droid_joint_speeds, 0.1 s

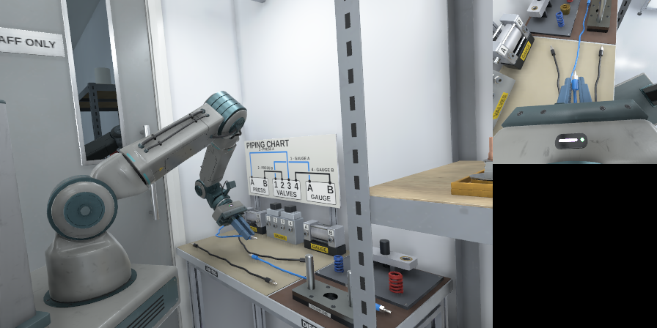R joints 41 60 52 106 -82 94 -19, 496 -186 90, -26 -69 -67, -94 35 1, 13. Torso joints 539. Base. Camera -398 -489 389, 95 31 -8, 30 -95 -8

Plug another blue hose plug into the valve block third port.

[0.12, -0.17, 0.02, 0.38, -0.81, -0.44, -0.63, 1.00, 0.001, 0.000, 0.000, 0.00]
